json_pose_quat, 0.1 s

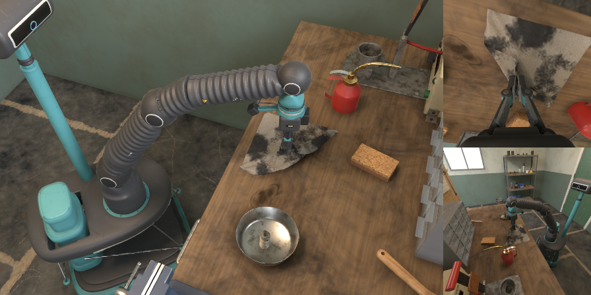R 528 -333 891, 0 0 -100, 49 87 0, 2. Camera 136 -962 1804, 19 59 -78, 93 -37 -5
{"arm": {"position": [0.528, -0.333, 0.891], "rotation": [0.002, -0.251, -0.968, -0.001], "gripper": 0.002}}

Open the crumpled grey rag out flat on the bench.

{"arm": {"position": [0.536, -0.313, 0.872], "rotation": [0.002, -0.322, -0.947, -0.001], "gripper": 0.000}}
